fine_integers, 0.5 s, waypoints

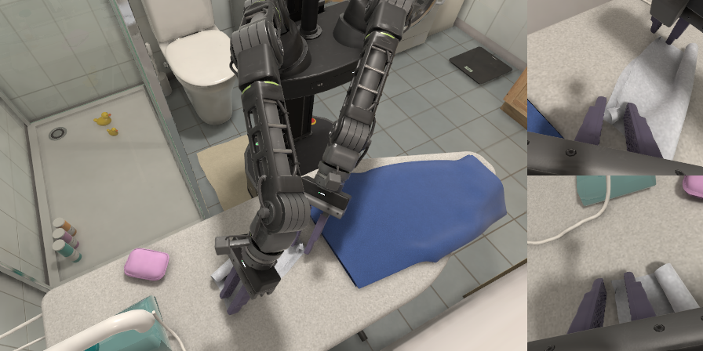R 654 -592 904, 11 -53 -84, -99 -4 -10, 26. L 614 -400 900, 39 -63 -67, -85 -53 0, 26. Camera 855 -582 1625, -51 22 -83, 45 89 -4
65440,-59162,90430,19527,-19229,6730,2610,61387,-40046,89993,22414,-12338,9900,2570

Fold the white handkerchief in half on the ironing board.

63516,-59494,95601,18707,-20124,6493,4610,59950,-35277,95559,22408,-12336,9894,3470
